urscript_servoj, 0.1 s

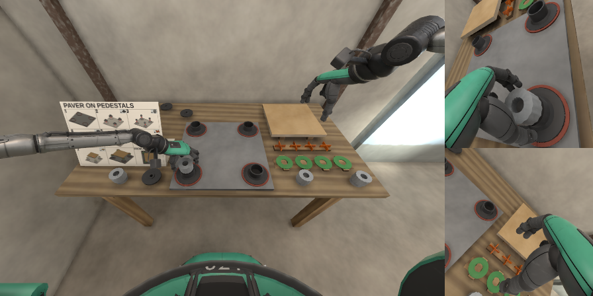R joints -24 119 26 111 95 -43 31, 512 -290 324, 0 0 -100, 98 18 0, 84, tips 15 -3 125, 24 96 126, 6 97 125, -10 40 66, -21 40 59. L joints 90 54 -117 99 102 -26 -30, 469 155 74, 0 1 -100, -47 88 1, 76, tips 15 -1 125, 24 -92 125, 6 -92 125, -10 -40 66, -21 -39 60. Torso joints 312. Base. Head 0 45. Camera 107 0 588, 66 0 -75, 0 -100 0
servoj([-0.4191, 2.0847, 0.4546, 1.9315, 1.6504, -0.7579, 0.5398]) # right
rq_move(31) # right
set_thumb([0.015, -0.003, 0.125]) # right
set_index([0.024, 0.096, 0.126]) # right
set_middle([0.006, 0.097, 0.125]) # right
set_ring([-0.010, 0.040, 0.066]) # right
set_little([-0.021, 0.040, 0.059]) # right
servoj([1.5794, 0.9453, -2.0507, 1.7312, 1.7851, -0.4612, -0.5172]) # left
rq_move(53) # left
set_thumb([0.015, -0.001, 0.125]) # left
set_index([0.024, -0.092, 0.125]) # left
set_middle([0.006, -0.092, 0.125]) # left
set_ring([-0.010, -0.040, 0.066]) # left
set_little([-0.021, -0.039, 0.060]) # left
set_torso([0.312])
set_base([0.000, 0.000, 0.0000])
set_head([-0.0011, 0.7851])

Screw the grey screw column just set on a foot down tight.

servoj([-0.4191, 2.0851, 0.4543, 1.9322, 1.6491, -0.7573, 0.5413]) # right
set_thumb([0.015, -0.003, 0.124]) # right
set_index([0.024, 0.097, 0.126]) # right
set_ring([-0.010, 0.040, 0.065]) # right
servoj([1.6402, 0.9553, -2.1373, 1.8193, 1.3670, -0.3849, 0.0853]) # left
set_ring([-0.010, -0.041, 0.065]) # left
set_base([0.000, 0.000, 0.0005])
